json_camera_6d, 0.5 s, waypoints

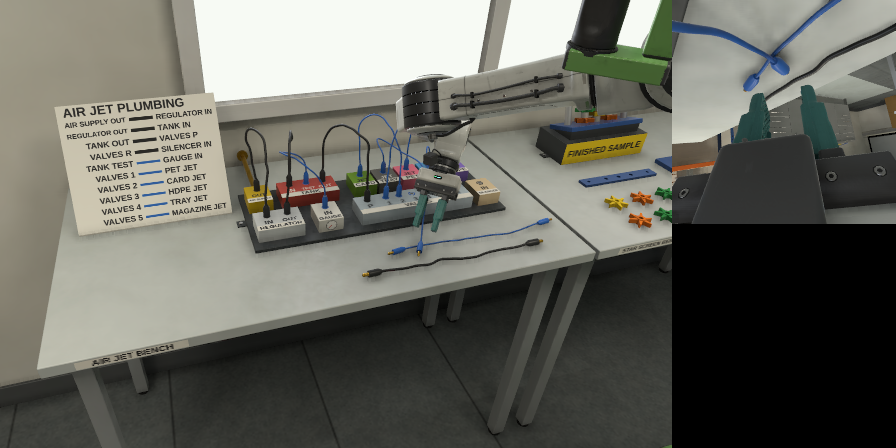R 207 0 1215, -30 95 -6, 90 26 -35, 32. Base. Camera 755, 2 -82 -57
{"arm": {"position": [0.207, 0.000, 1.215], "rotation": [0.313, 0.161, 0.936, 0.901, 0.261, -0.346], "gripper": 0.032}, "base": [0.000, 0.000, 0.000]}

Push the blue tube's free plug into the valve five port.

{"arm": {"position": [0.203, 0.007, 1.215], "rotation": [0.320, 0.182, 0.930, 0.891, 0.275, -0.360], "gripper": 0.030}, "base": [0.000, 0.000, 0.000]}
